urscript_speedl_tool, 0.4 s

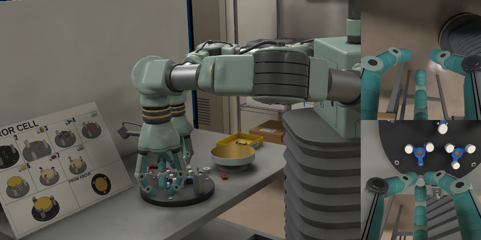R -38 535 1429, 0 100 0, 94 0 35, 10, tips 0 -14 146, 11 6 147, -11 6 146. L -64 437 1028, 0 100 0, -2 0 100, 29, tips 0 23 146, 20 -11 147, -19 -11 147. Base. Camera 647, -2 27 96, 100 6 0

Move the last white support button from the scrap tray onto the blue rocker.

speedl(in_tool([0.003, 0.001, 0.052, 0.00, 0.01, 0.01]), a=5) # right
rq_move(255) # right
set_thumb([0.000, 0.000, 0.000]) # right
set_index([0.000, 0.000, 0.000]) # right
set_middle([0.000, 0.000, 0.000]) # right
speedl(in_tool([-0.001, 0.001, -0.001, 0.00, 0.00, 0.00]), a=5) # left
rq_move(202) # left
set_thumb([0.000, 0.000, 0.000]) # left
set_index([0.000, 0.000, 0.000]) # left
set_middle([0.000, 0.000, 0.000]) # left
set_base([0.000, 0.000, 0.000])
